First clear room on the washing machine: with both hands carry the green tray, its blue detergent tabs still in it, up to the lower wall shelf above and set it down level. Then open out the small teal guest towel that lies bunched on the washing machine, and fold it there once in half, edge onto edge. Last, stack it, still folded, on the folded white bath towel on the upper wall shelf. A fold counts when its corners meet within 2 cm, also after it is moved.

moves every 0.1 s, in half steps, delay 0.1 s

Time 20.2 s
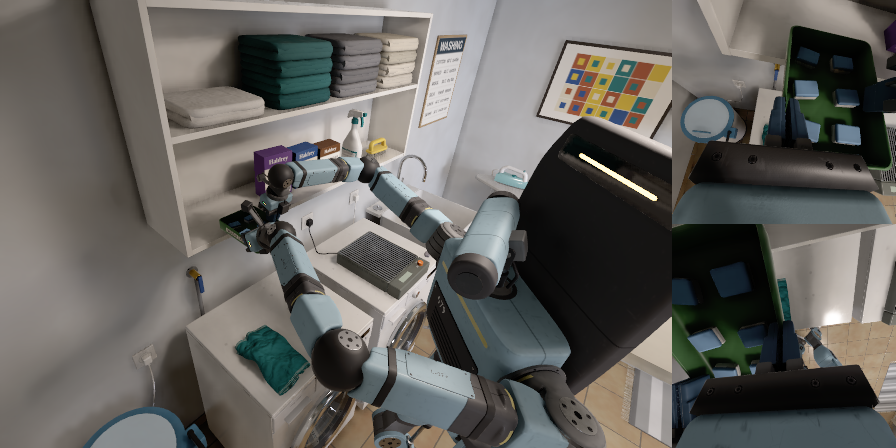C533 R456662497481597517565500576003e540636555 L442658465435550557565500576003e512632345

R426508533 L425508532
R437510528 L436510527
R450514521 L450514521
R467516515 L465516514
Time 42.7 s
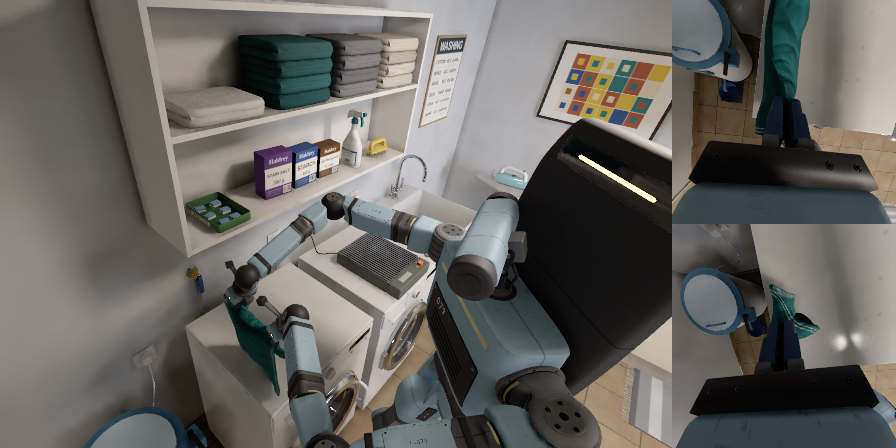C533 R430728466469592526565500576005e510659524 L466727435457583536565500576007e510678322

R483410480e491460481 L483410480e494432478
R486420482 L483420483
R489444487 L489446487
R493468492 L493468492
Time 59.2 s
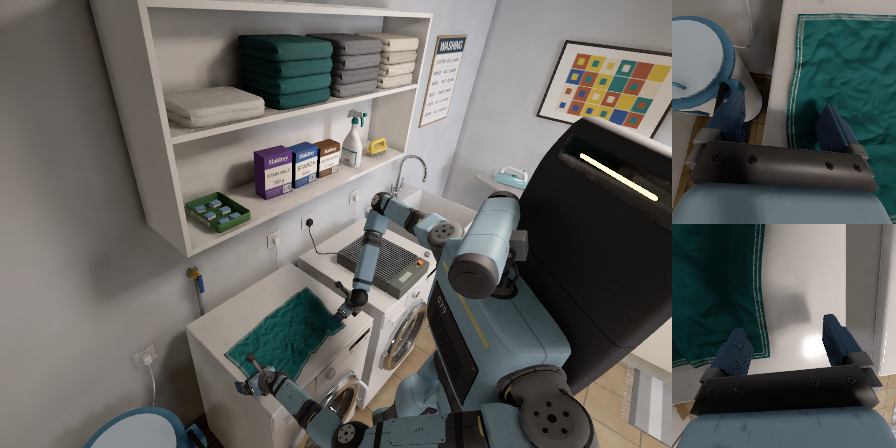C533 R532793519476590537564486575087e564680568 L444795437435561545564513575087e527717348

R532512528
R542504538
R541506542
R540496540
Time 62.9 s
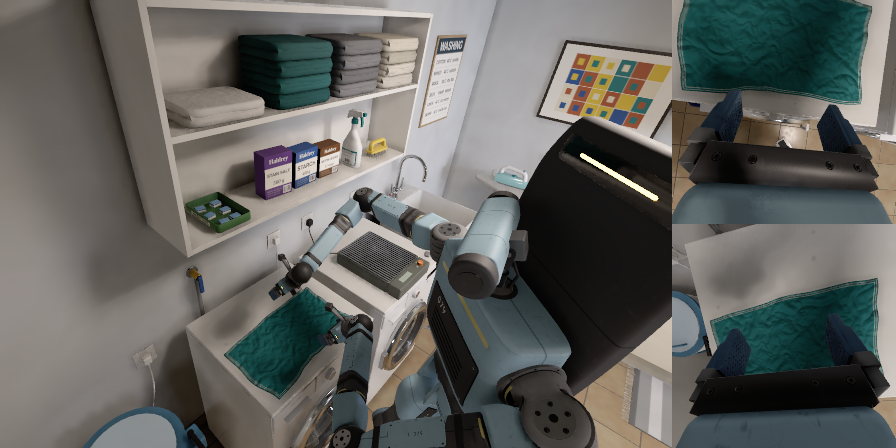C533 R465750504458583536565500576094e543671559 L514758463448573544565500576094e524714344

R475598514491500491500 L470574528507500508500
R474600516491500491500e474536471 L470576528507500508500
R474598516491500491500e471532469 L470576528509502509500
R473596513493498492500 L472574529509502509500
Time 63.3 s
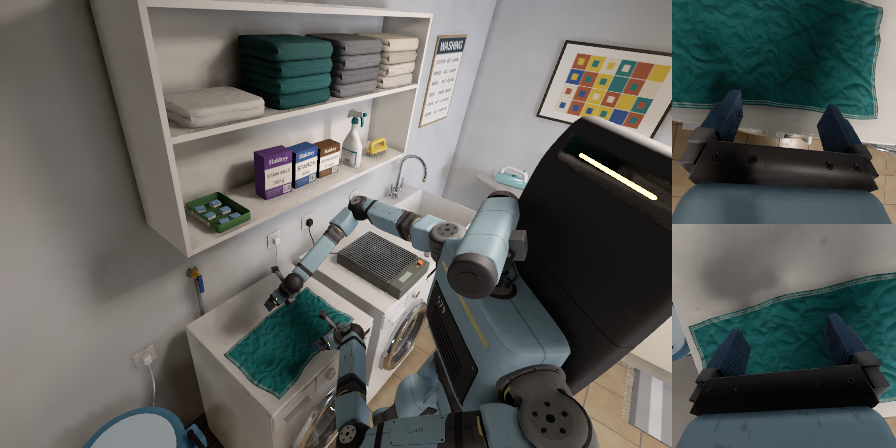C533 R460771508463587532565500576094e538679553 L507774469445568548565500576094e530720349

R477592511493500492500 L474572526507500508500
R480582510495500494500 L478566523505502506500
R487566508496500495500 L487556515
R496548502 L494544505502500501500
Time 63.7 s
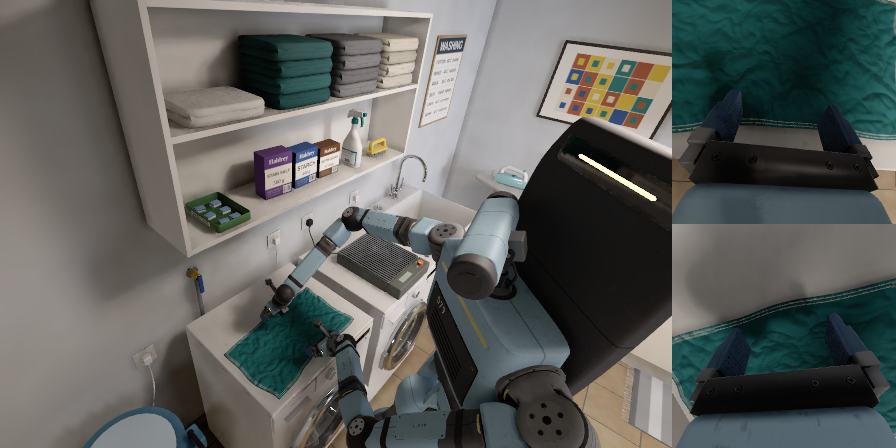C533 R454791510468591527565500576094e532688546 L501790475442563552566500575094e537726357

R500530500 L499528502
R500518500 L500516500
R500508500 L500508500
L500508500500500500500
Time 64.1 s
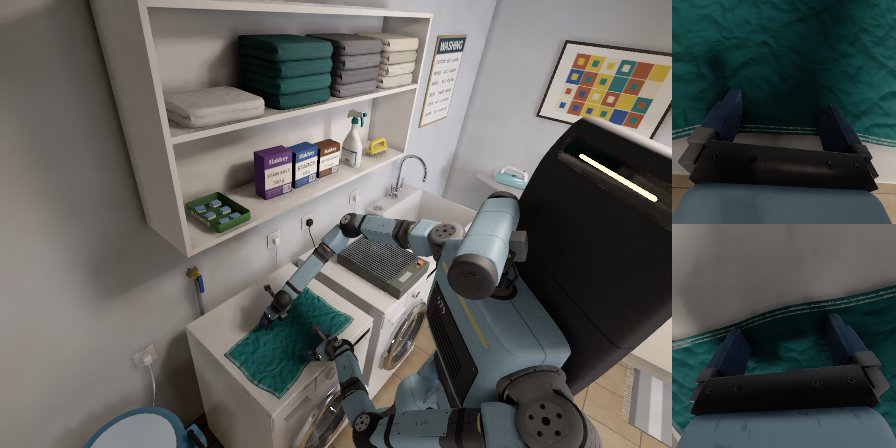C533 R454798511469591527565500576094e531692542 L501796476441562552566500575094e540728360

hold
hold
R500508500500500500490 L500508500498500499490
R500508500500500500490 L500508500498500499490
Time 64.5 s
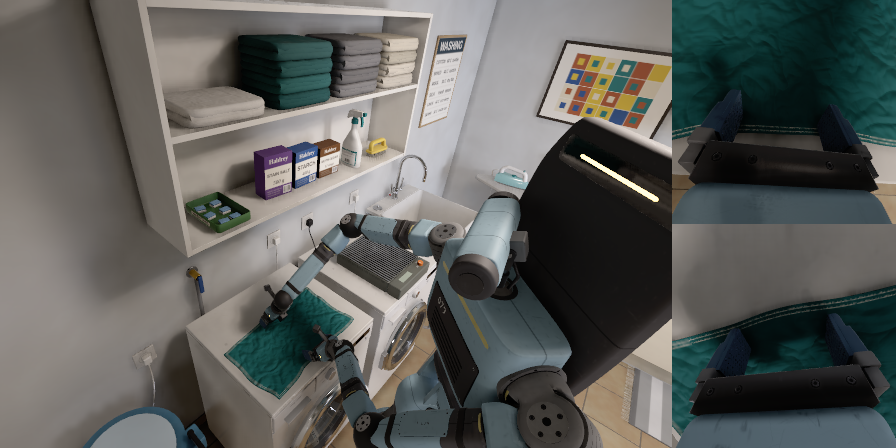C533 R454798511469591527565500576094e531692542 L501796476441561553566500575094e541729360

R500508500500498500490 L500508500500500500490
L498508499500500500490
R500508503500500500490 L498508499500500497490
R500508503500500500490 L497508498498500499490
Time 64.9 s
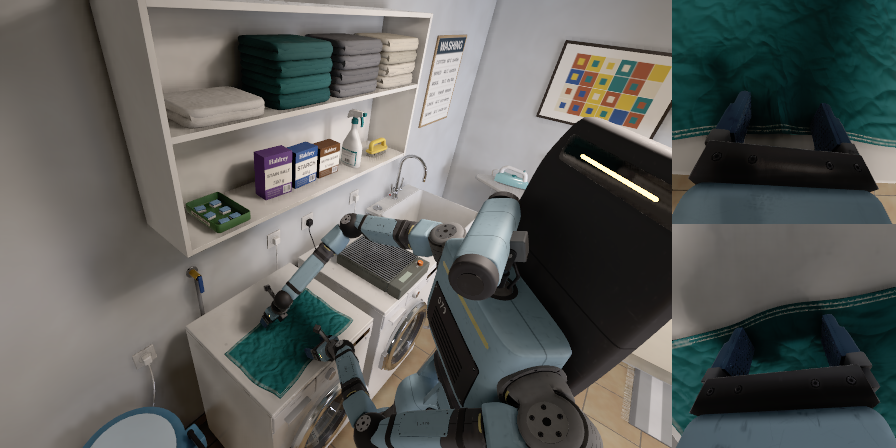C533 R454798511469591527565500576075e531692542 L501796476441561553567500575074e541729360

R500508503500500500490 L497508498498500499490
R500508503500500500490 L498508499498500499490
R499508502500500500490 L498508499498498499490
R499508502498500499490 L498508499498498499490
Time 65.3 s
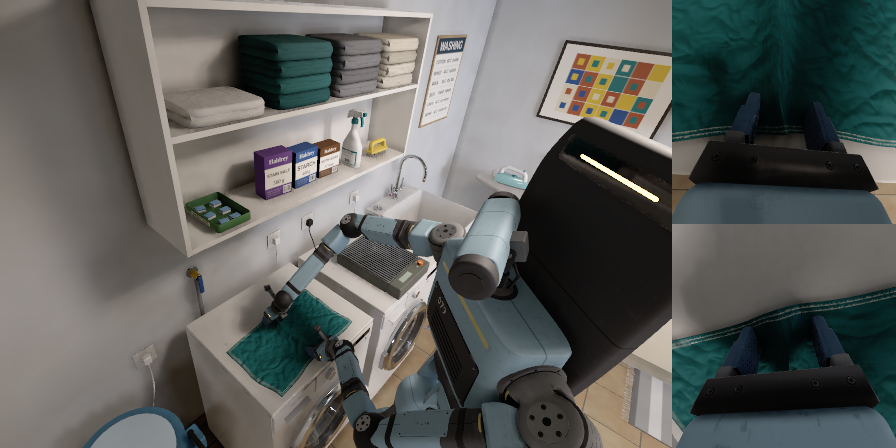C533 R454798511469591527565500576056e531692542 L501796476441561553567500574055e541729360

R502508501498500499490 L498508499498500499490
R500508503500500500490 L497508500498500499490
R499508502500500500490 L497508498500500497490
R500508500500500500490 L497508498501500498490
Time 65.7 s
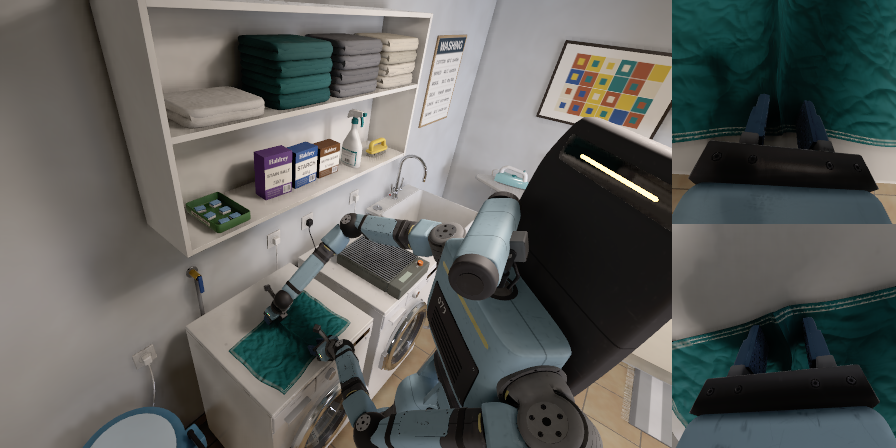C533 R454798511469591526565500576036e531692543 L501796476441561553567500575036e541729361

R500508500500500500490 L498508499500500500490
R502508501500500500490 L498508499498500499490
R500508503500500500490 L497508500498500499490
R500508503500500500490 L497508500498498499491
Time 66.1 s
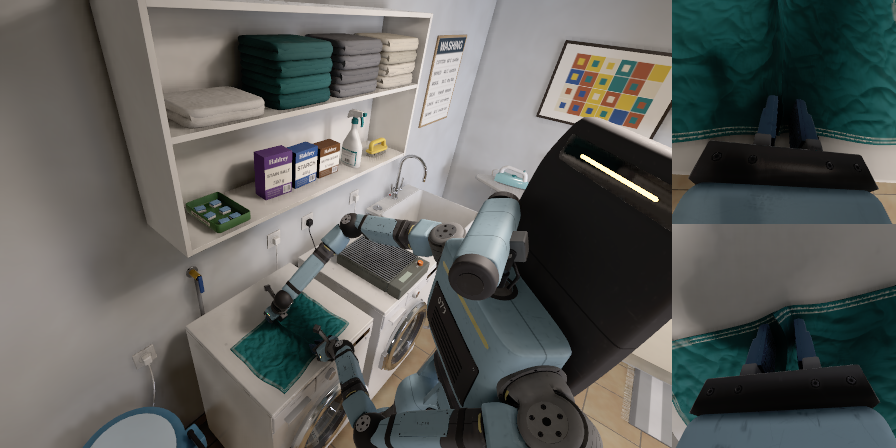C533 R454798511469591526565500576018e531692543 L501796476441561553567500574018e541729360

R499508502500500500491 L498508499498498499491
R499508502501500498491 L498508499498500499495
L498508499500500500495
R500508503500500500500
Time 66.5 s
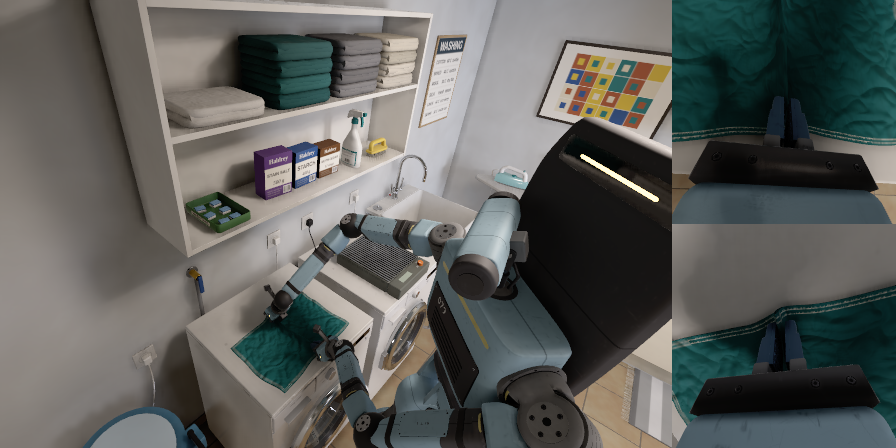C533 R454798511469591527565500576008e531692542 L501796476441561552566500575005e541729360

hold
L499508502
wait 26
R499506502 L499506502
R502498501 L499498502
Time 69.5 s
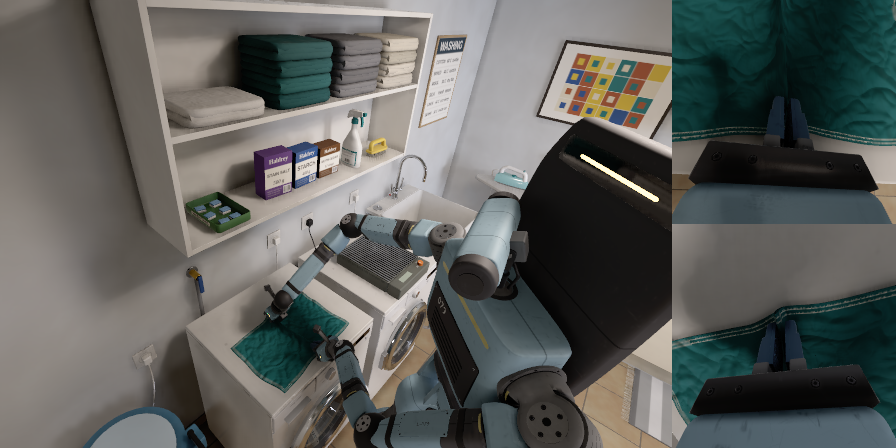C533 R454798511469591526565500576008e531692543 L501796476440561553566500575005e541729360

R502486501 L497486500
R500466500 L497466500
R501452498 L499452502
R501456498500500500495 L499458502
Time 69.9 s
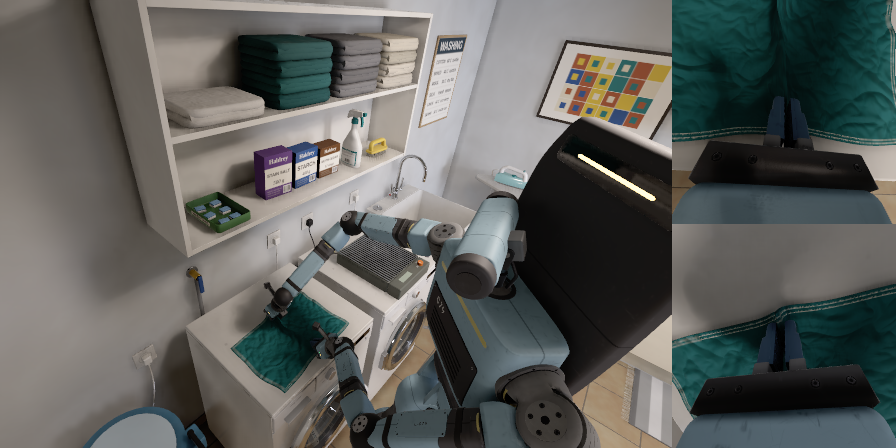C533 R454793511469591526565500576007e532690544 L500791476441561552566500575005e539728359

R501472498e501480508 L500472500
R500488500
L497498500
hold
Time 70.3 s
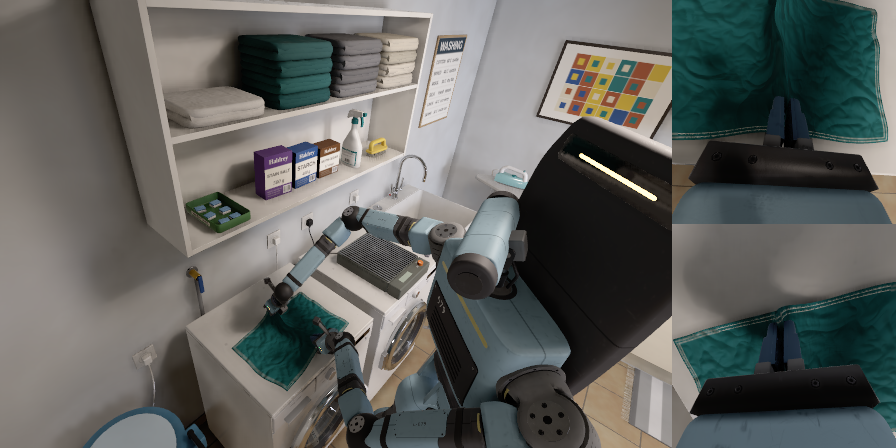C533 R454788510469591526565500576005e533686547 L500786476441561552566500575005e536725357

hold
R500500500
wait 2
R500484497 L501484496
R500464493 L500464490
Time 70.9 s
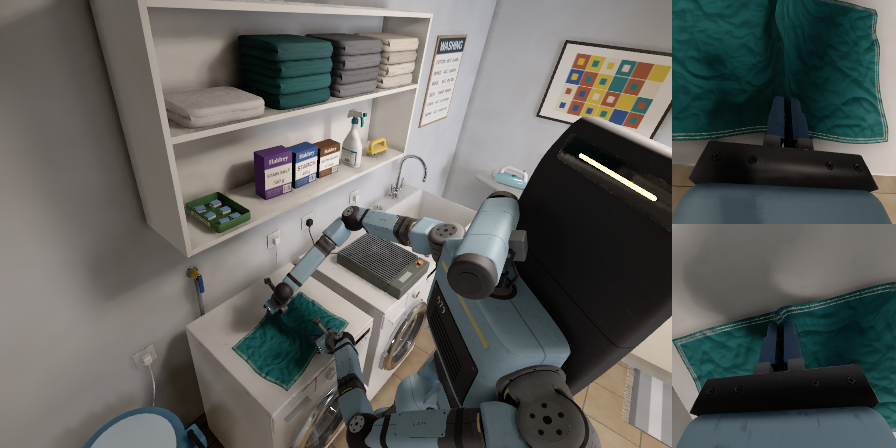C533 R454788510469591526565500576005e533686547 L500786476441561552566500575005e536725358

R502436487 L497438480
R503414480 L496414472
R502402477 L496402468498498499500
R502398474e505454516 L496398468
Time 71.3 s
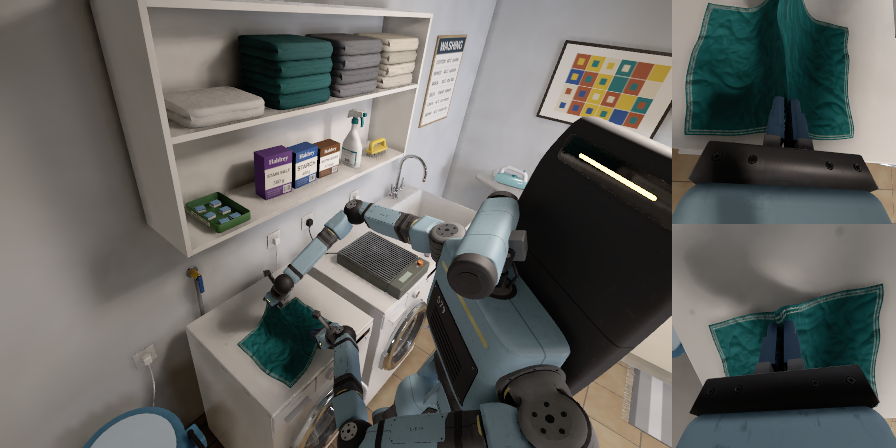C533 R454772507469591526565500576005e535681550 L500770471441561552566500575005e530720351

R496402472 L489402465500498500500
R486410462 L479408457
R468422449 L465422447
R452432437 L450432436
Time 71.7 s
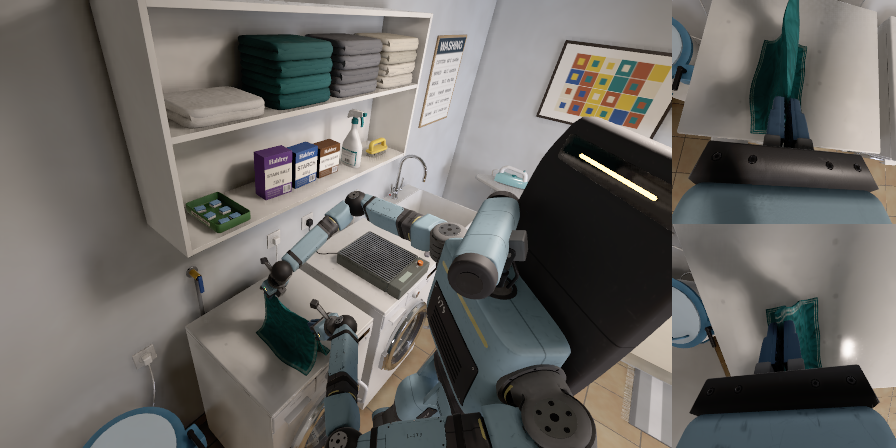C533 R452751500469591526565500576005e535672552 L496749462440562552565500576005e521710341

R442440430 L440440429
R439446428 L438446430
R437458427e443484436 L439460428
R437472424 L437472427
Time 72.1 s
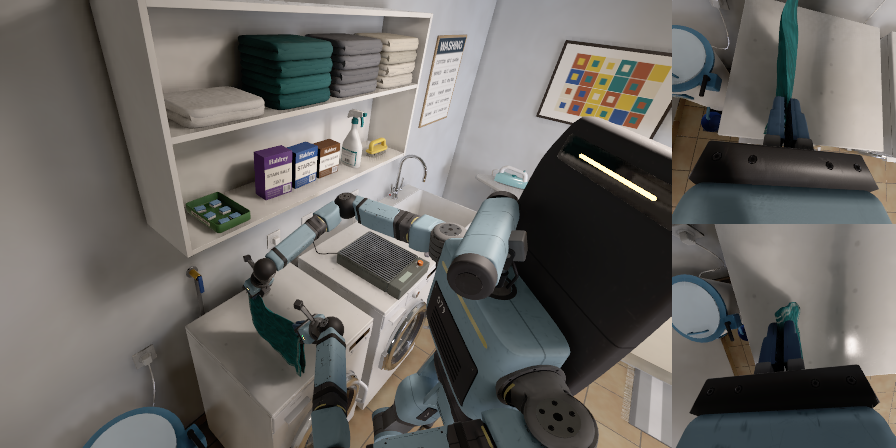C533 R440738484470592526565500576005e524669542 L483736447440562551565500576005e516699325

R435486423 L433486422
R435498423 L433498422
R442506430 L442508430
R454514444 L453514446
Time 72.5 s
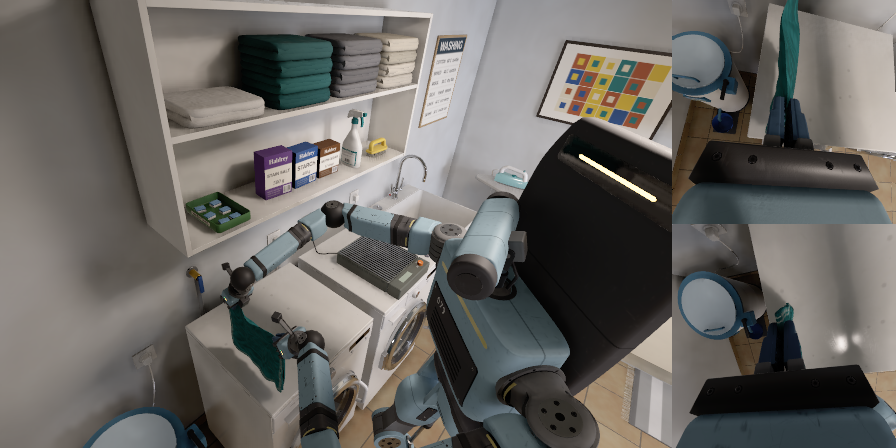C533 R425736467470592526565500576005e511669524 L469734430440562552565500576005e515692310

R479526475 L479526475
R505540506 L504538505
R524550532 L524548532
R536556546e523514539 L537554544e514554538
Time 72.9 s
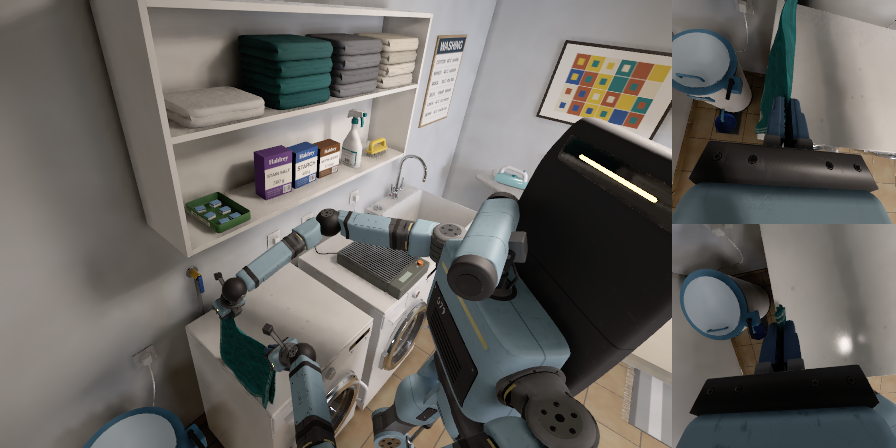C533 R422742463469591526565500576005e507673516 L466741426440562552565500576005e516693306

R542558551 L542558548
R542558551 L543560549
R542562551 L544560552
R542562551 L542560551
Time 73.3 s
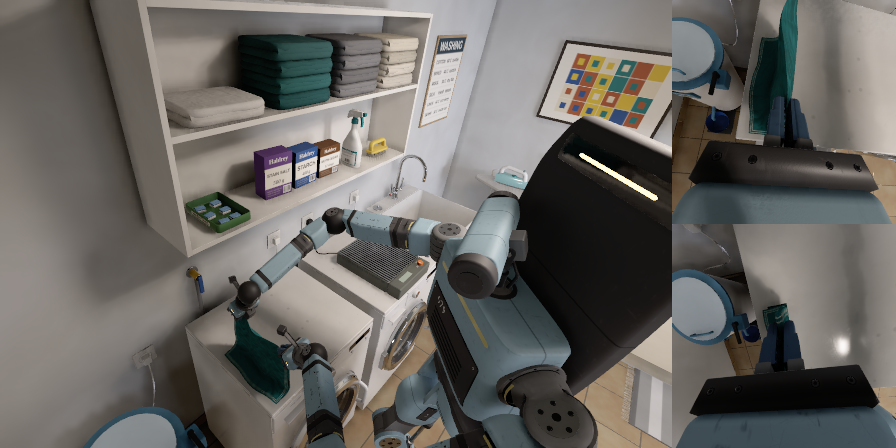C533 R431755474469591526565500576005e513677525 L475754437440562551565500576005e520705315

R542564548 L542564548
R540566547 L540566544
R537566544 L538566543
R537568544e522520521 L537568544
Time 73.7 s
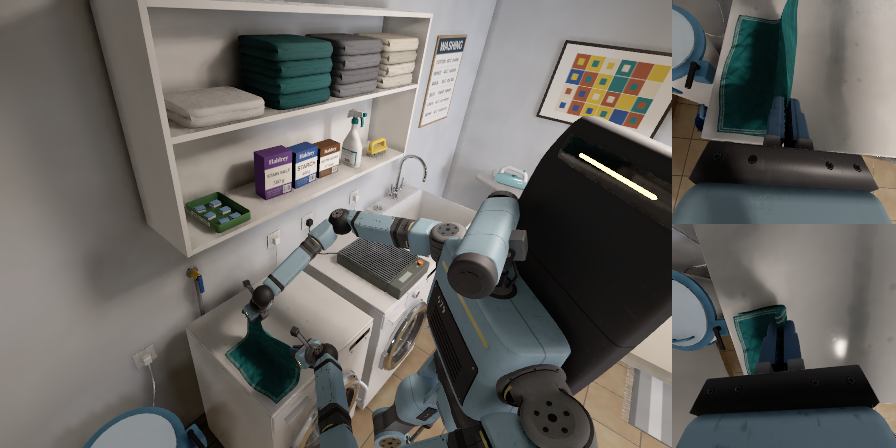C533 R440770485469591526565500576005e520682533 L484768448440562551565500576005e525715326

R535568543e521520518 L536568542
R533566539e521524515 L535566540
R531560535e518522513 L531560535
R526552532e515518511 L528552530
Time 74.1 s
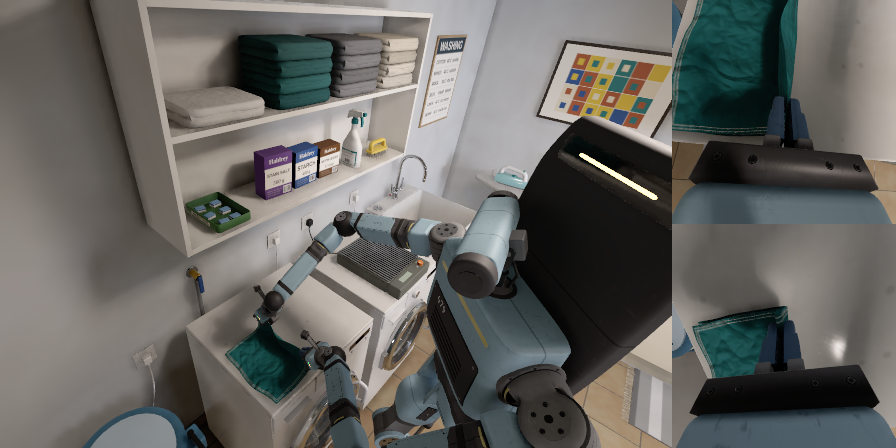C533 R448785494469591526565500576005e525687537 L492783457440562551565500576005e532725337

R523546527 L522546524
R519540521 L519540521
R514530515 L515528516
R507518510 L509518509
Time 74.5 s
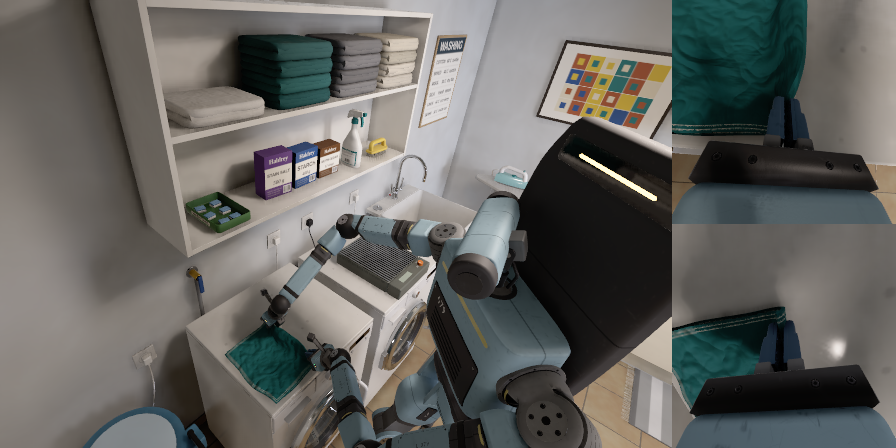C533 R453794500469591526565500576005e528691539 L497793462440561551565500576005e538731344

R504510505 L502510504
hold
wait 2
R500502500500500500517 L500502500500500500517
hold
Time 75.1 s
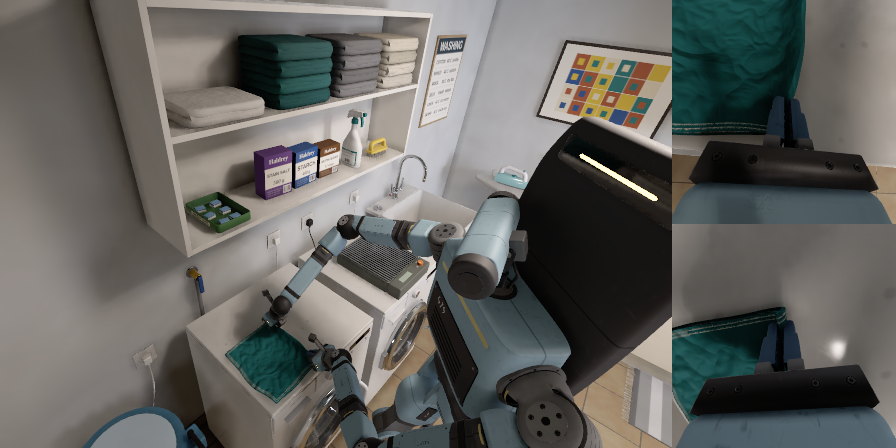C533 R453796501469591526565500576005e528692540 L497794463440562551565500576005e539732346

L498500499
hold
R500498500501500498522 L499498502500500500522
R500496500
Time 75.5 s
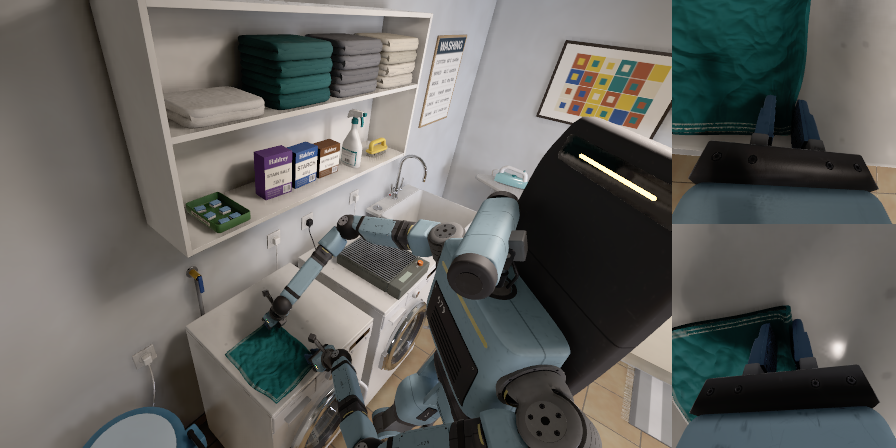C533 R453796501469591526565501576022e528692540 L497794463440562551565500576022e539732346

R498494499500500500507 L502494501500500500507
R500486500 L500486500
R500474500502500501509 L498474499500500500509
R498450499503500502500 L500452497
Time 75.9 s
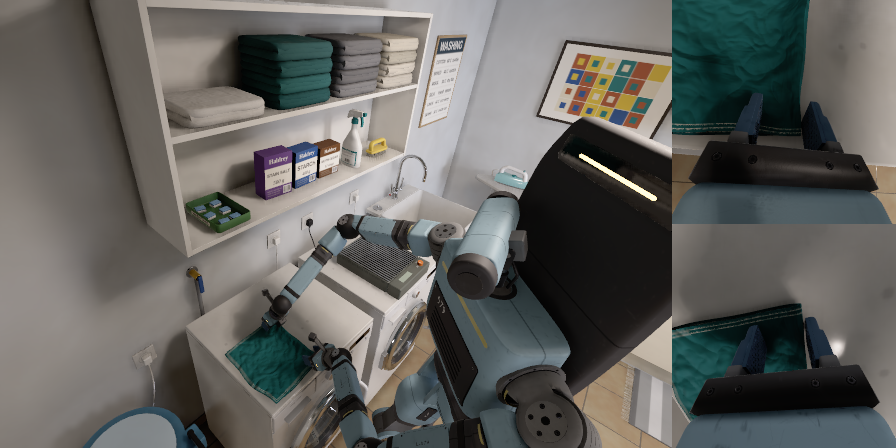C533 R453794500469592526565500576050e528691540 L497793463440562551565500576050e539731346

R497432498504500505513 L500432497502500501513
R492434494511500513500 L496436492503500502500
R488448489517500520513 L492450487504500505513
R485460487521500525500e487490491 L490462483505500506500
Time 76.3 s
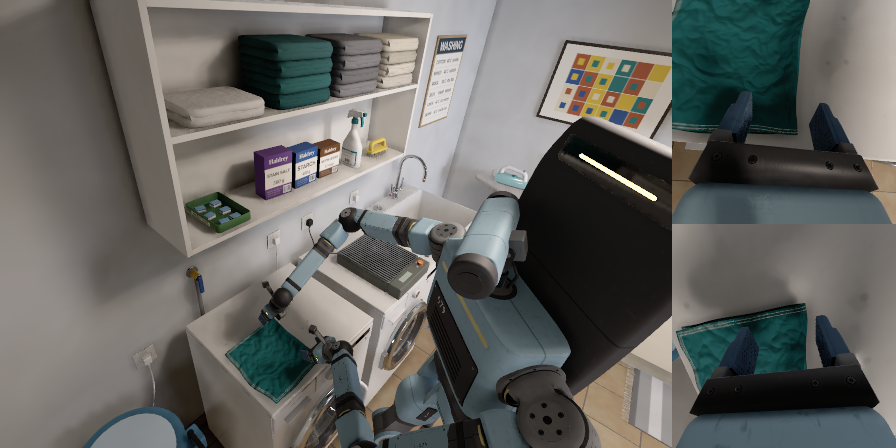C533 R453782500464588530565500576072e530686544 L497780462440561552565500576072e534727342

R484466488524500528509 L489468482505500506509
R484466488524500528500 L490470483505500506500
R487468488523500527500 L492472484505500506500
R490474490518500523500 L494478488
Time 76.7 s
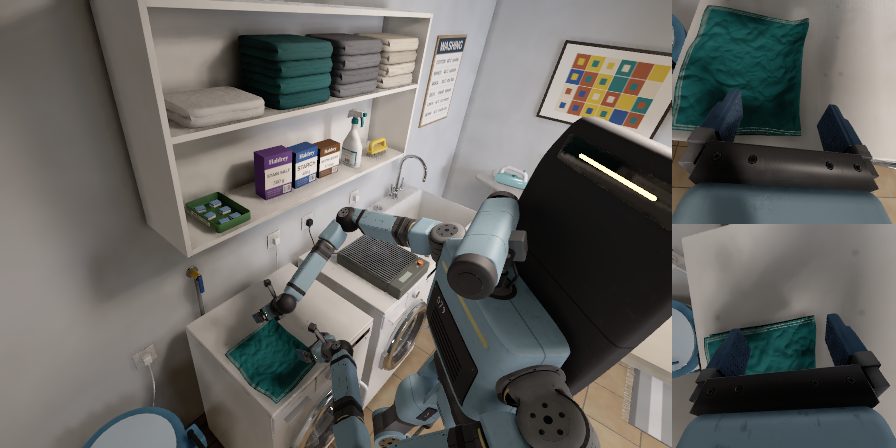C533 R449773497448573544565500576094e527685541 L495772458437556554565500576094e532725336

R493484492511500515500 L494486491503500502500
R497492498505500506500
L500498500
R500500500
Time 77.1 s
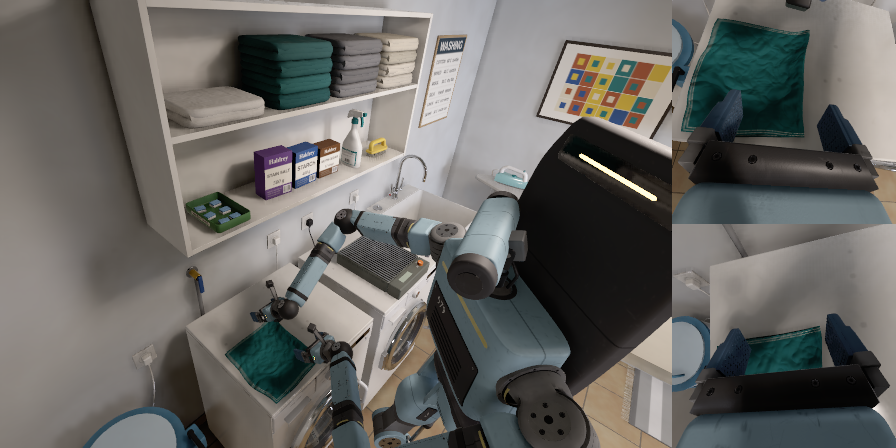C533 R448769496440562551565500576094e525685539 L494769456436553555565500576094e531725333

hold
hold
hold
R504518505499500502500 L504518505497500500500
R507540510498500506500 L510540510495500504500
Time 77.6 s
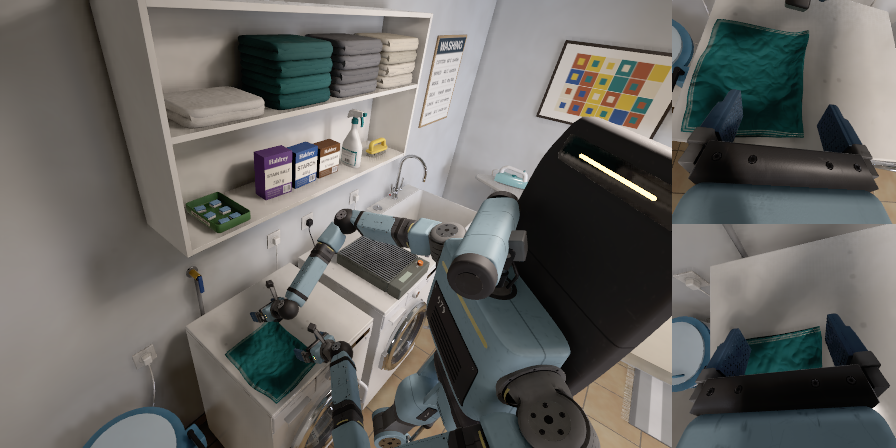C533 R448769496440562551565500576094e525685539 L494769456436553555565500576094e531725333

R510568517496500509500 L517568517494500505500
R512586521495500511500e508540489 L519586521492500507500
R511582518494500508500 L519582519492500507500
R506566512496500505500 L515566511495500504500
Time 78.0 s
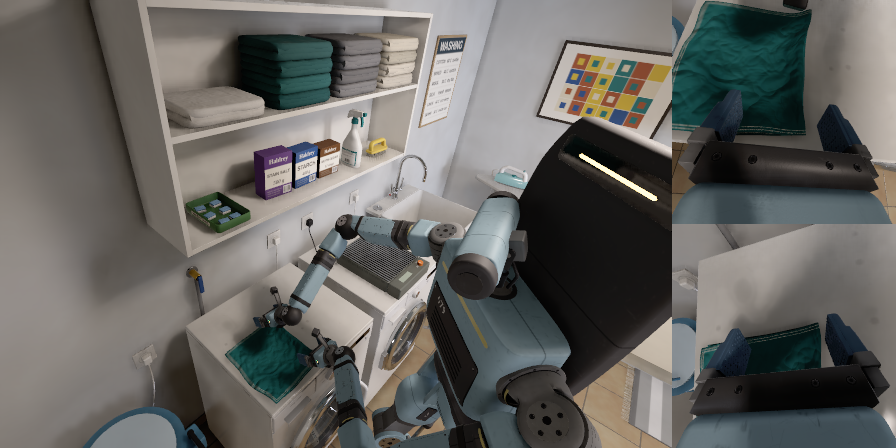C533 R450783499436559549565506576094e527692538 L497782460434553553565506576094e537730340

R504548505 L506550505
R503536500 L502538501499500502500
R501526498 L501526498
R500518500 L501516498
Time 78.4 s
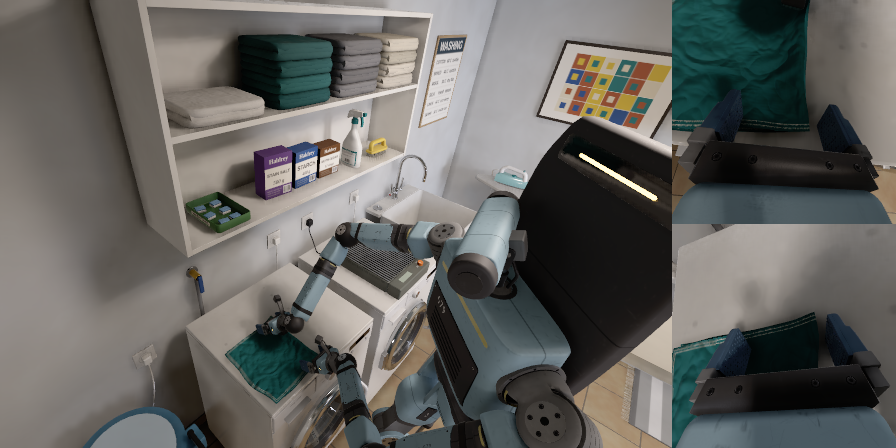C533 R451795501435559549565509576094e527699534 L499794461432553552565509575094e542735345

R500508500 L500508500
hold
hold
hold
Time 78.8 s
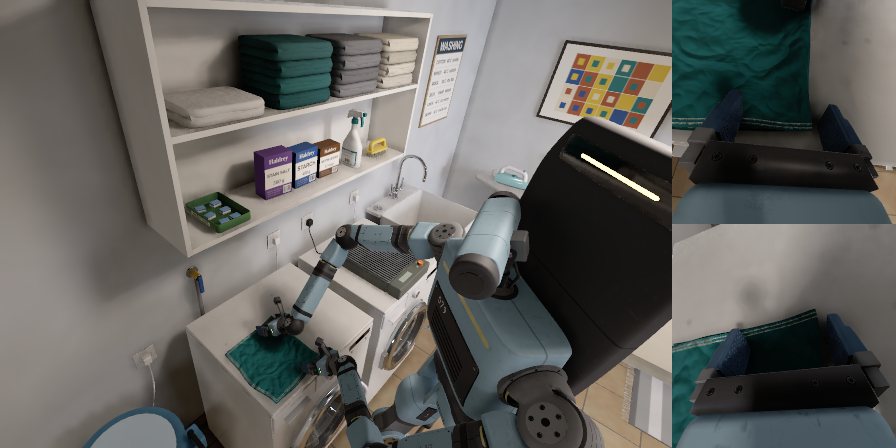C533 R451796501435558549565509576094e527700533 L499796461432552552565509576093e543735345

hold
hold
R500506500497500500496 L495506504497486500496
R500508500496500502481 L492508504497474500481
R497508498 L486506502496480502500
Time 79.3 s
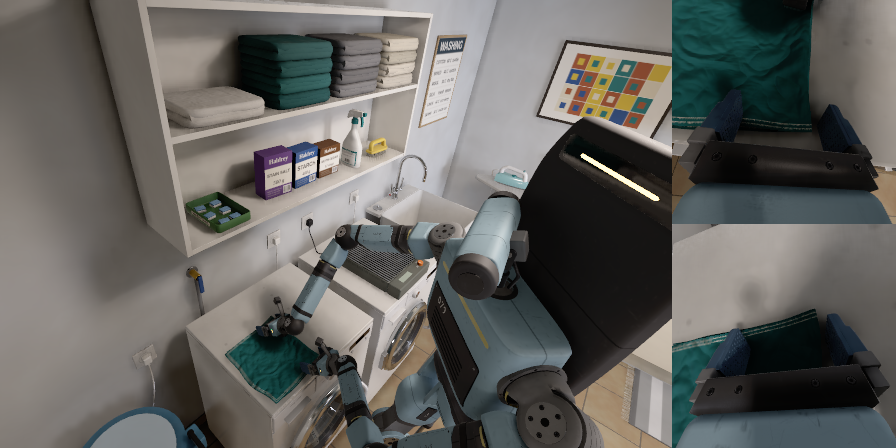C533 R451796501435558549565509576094e527700533 L499796461431552549562509578090e544736346

R495508494496500502468 L485506497496492502490
R488506489 L484506491496498502490
R488506489496500502490 L483506485496498502490
R485506487493500502490 L485506484495498504490
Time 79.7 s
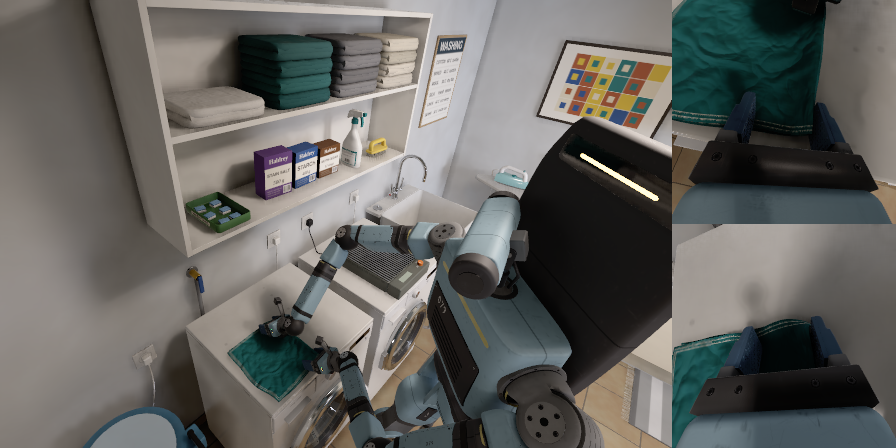C533 R450796500434558548565511575061e527701533 L497796461426552543556511582065e545737349

R488506489492500504490 L484506481492498504490
R487506488494498505490 L485506484492498504490
R487504488494498505490 L484506481492498504490
R485504487494500505490 L484506481492498504490
